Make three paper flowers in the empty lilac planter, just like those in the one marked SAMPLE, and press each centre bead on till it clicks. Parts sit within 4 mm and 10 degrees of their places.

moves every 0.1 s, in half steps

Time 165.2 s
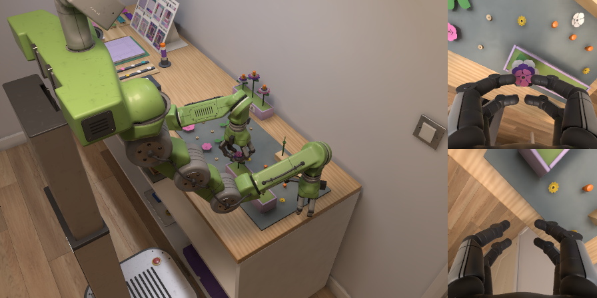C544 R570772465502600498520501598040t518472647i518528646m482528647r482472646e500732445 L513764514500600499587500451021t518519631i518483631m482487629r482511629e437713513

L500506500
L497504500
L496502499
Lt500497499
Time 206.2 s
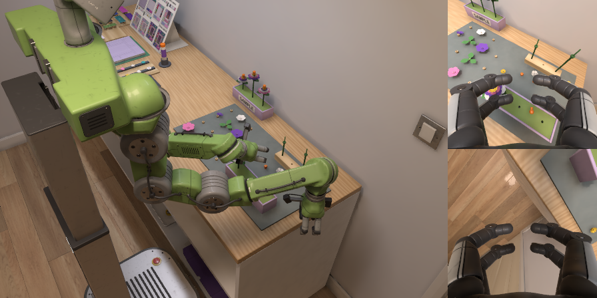C544 R569762436502600500511500599025t519479631i518520631m482520631r482480631e493717434 L530750507541565564588491453030t518523631i518477631m482478630r482523630e433719497

R533496425497520500500 L521538444532512494500i500501499
R528498424497514500500 L515560459534510495500r500499500
R524498423498508499500 L511570471530510497500i500501500
R517502429 L510570480517508497500
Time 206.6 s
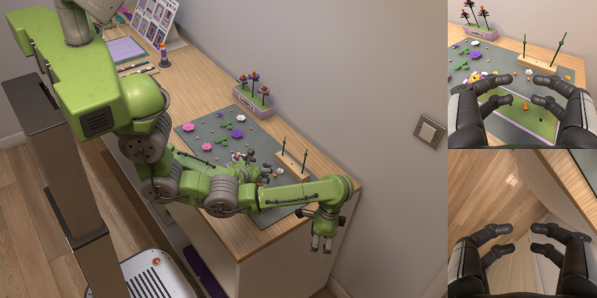C544 R575762420502600499520500598025t519479631i518520631m482520631r482480631e499715428 L534761499547548574584500446029t518523631i518478630m482478630r482522630e436720489

R513502438 L508562486
R511500451 L505550494t500497499i500503499m500504499r500496499
R509498464 L501534496500500500500t500499500i500501500m500501500r500500501
R504496481 L498518499r500501500
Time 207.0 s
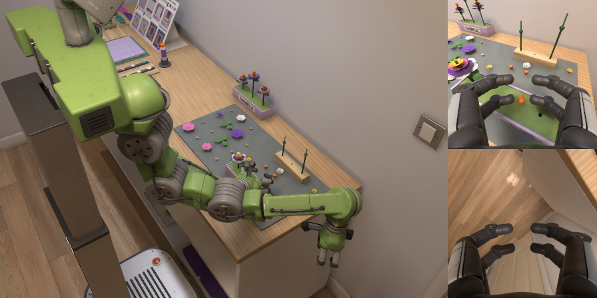C544 R577763411502600499520501598025t519479631i518520631m482520631r482480631e503713424 L535771497548547574584500446026t518521630i518479630m482480630r482520630e440721487

Lm500499501
Li500499500
hold
hold
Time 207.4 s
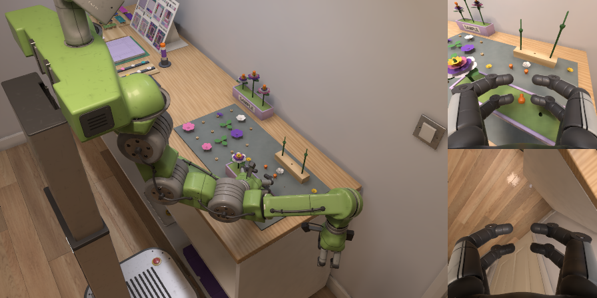C544 R578762410502600499520501598025t519479631i518520631m482520631r482480631e503713423 L535771497548547574584500446027t518521631i518479630m482479631r482522630e440721487

hold
hold
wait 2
R493498502
hold
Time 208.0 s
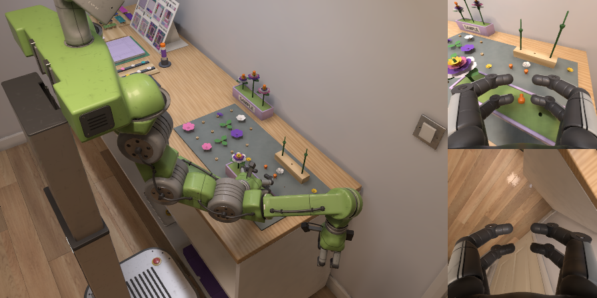C544 R577763411502600499520501598025t519479631i518520631m482520631r482480631e503713423 L535771497548547574584500446027t518521631i518478630m482479631r482522630e440721487

R496498502
hold
hold
L498506503
L498514506
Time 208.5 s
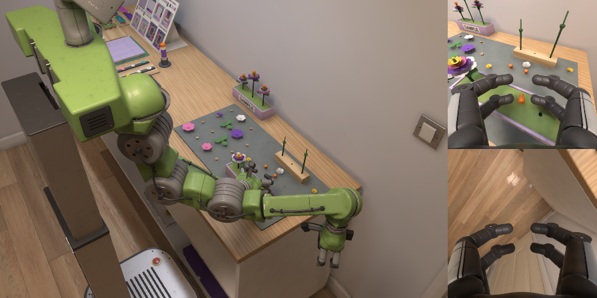C544 R577763411502600499520501598025t519479631i518520631m482520631r482480631e503713424 L535772497548547574584500446027t518521631i518478630m482479631r482522630e440721487

L500518507
L500518507
L499516504
L499512502
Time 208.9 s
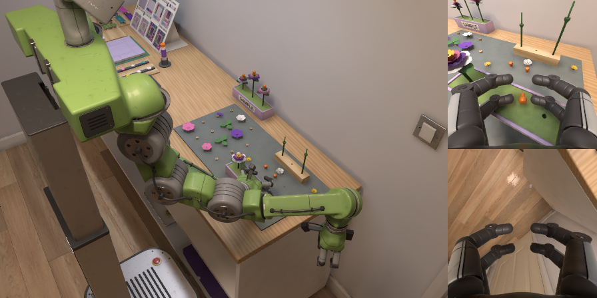C544 R577763411502600499520501598025t519479631i518520631m482520631r482480631e503713424 L536776498548547574584500446027t518521631i518478630m482479631r482522630e441721486

L497506500
hold
L497500500
hold
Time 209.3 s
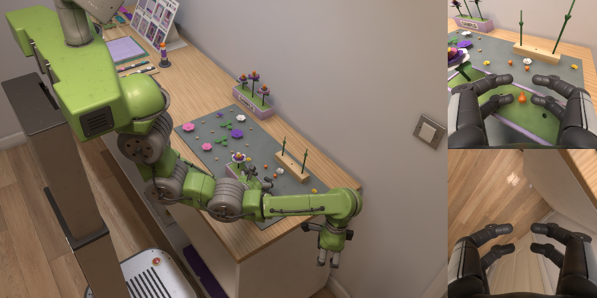C544 R577763411502600499520501598025t519479631i518520631m482520631r482480631e503713424 L536777498548547574584500446027t518521631i518478630m482479631r482522630e442721486

Lr500499501
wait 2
L496502502
R497496500 L498504503
hold
Lr500501501
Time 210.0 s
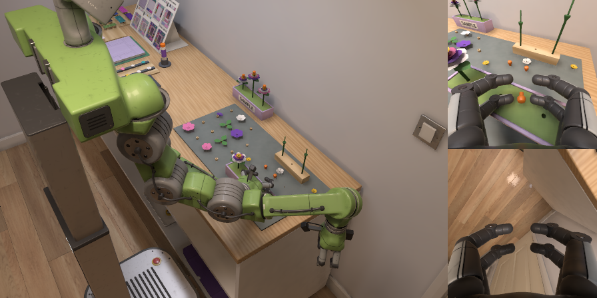C544 R577762411502600499520501598025t519479631i518520631m482520631r482480631e503713424 L536777498548547574584500445027t518522631i518478630m482478630r482521630e442721486

hold
Lt500495500i500505500m500505500r500495500
L495504504
Lt500496500i500505500m500505500
Lt500497500i500505500m500505500r500495500
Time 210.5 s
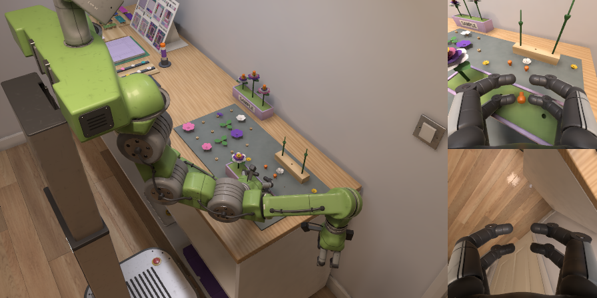C544 R577762411502600499520501598025t519479631i518520631m482520631r482480631e503713424 L536777498548548574584500445018t518517630i518483630m482482630r482517630e442721486

Li500505500m500505500r500495500
L496504502t500497500i500505500m500505500
Lt500497500i500505500m500505500r500495500
Lt500496500i500505500m500499500r500501500
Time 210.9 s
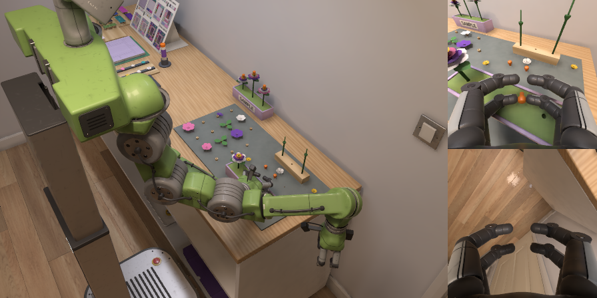C544 R577762411502600499520501598025t519479631i518520631m482520631r482480631e503713424 L536777498548547574584500445009t518513631i518489630m482486630r482514630e442721486

Lt500496500i500505500m500499500r500501500
Lt500496500i500505500
Lt500496500i500504500
Lt500496500i500503500
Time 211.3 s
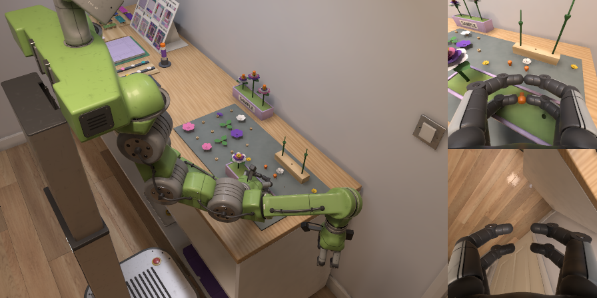C544 R577762411502600499520501598025t519479631i518520631m482520631r482480631e503713424 L536777498548548574584500445000t518509631i518494631m482485630r482514630e442721486

Lt500496500
Lt500500499i500502499m500501500r500499500
Lt500499498i500505497m500504499r500496499
Lt500498497i500506496m500505498r500495498
hold
Li500505497
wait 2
L494500501
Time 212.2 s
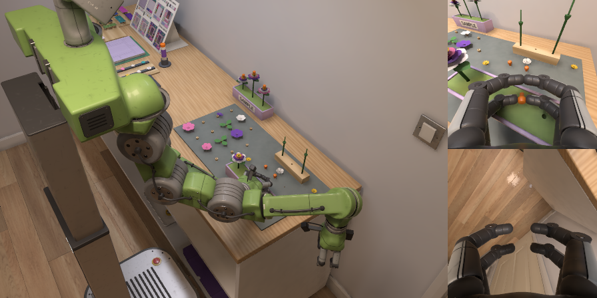C544 R577762411502600499520501598025t519479631i518520631m482520631r482480631e503713423 L536777498548547574584500445000t518508630i518496630m482486630r482513629e442721486

L494496501
L496492502
L497486500
hold
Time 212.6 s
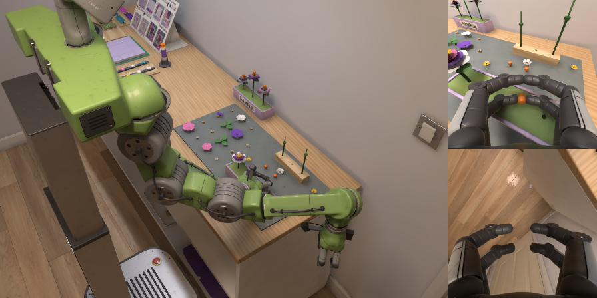C544 R577762411502600499520501598025t519479631i518520631m482520631r482480631e503713424 L536776498548548574584500446000t518508630i518496630m482486630r482513629e441721487

hold
hold
hold
hold
L497492500496500499500
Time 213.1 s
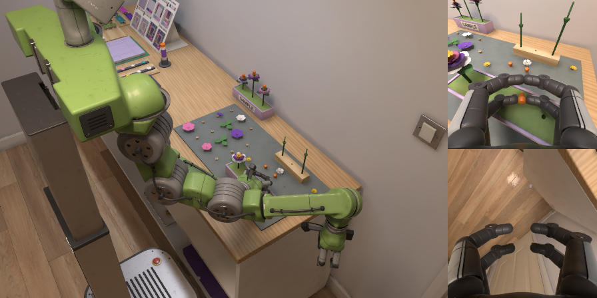C544 R577762411502600499520501598025t519479631i518520631m482520631r482480631e503713423 L536775498548548574584500446000t518508630i518496630m482486630r482513629e441721487

L496484502490498500500
L496474502478496499500
L498470503468492499500
L499464504461490499500
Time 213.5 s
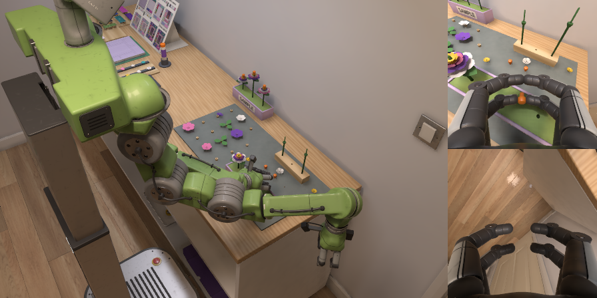C544 R577762411502600499520501598025t519479631i518520631m482520631r482480631e503713423 L536771498546559566586490450000t518508630i518496630m482486630r482513629e439722490

L499462504460490501500
L498460503460490501500
L496458505462488502500
L494460508463486503500
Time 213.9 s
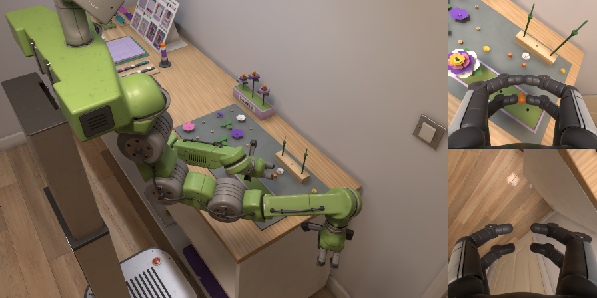C544 R577762411502600499520501598025t519479631i518520631m482520631r482480631e503713423 L536763498541576550589478461000t518508630i518496630m482486630r482513629e438720494

L489462512462486505500
L484468518462486505500
L480472525462486505500
L476482527464486506500
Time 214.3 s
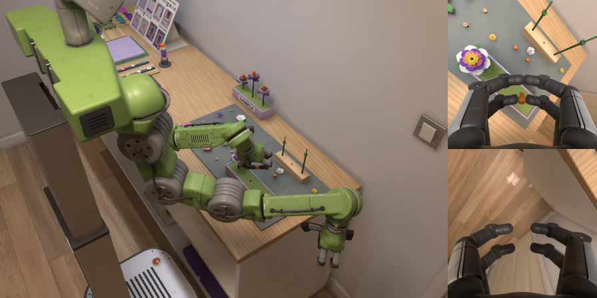C544 R577762411502600499520501598025t519479631i518520631m482520631r482480631e503713423 L533758501534588532593472476000t518508630i518496630m482486630r482513629e438718500

L474488528463484507500
L474492528464484509500
L473494530465484511500
L473494530465484511500
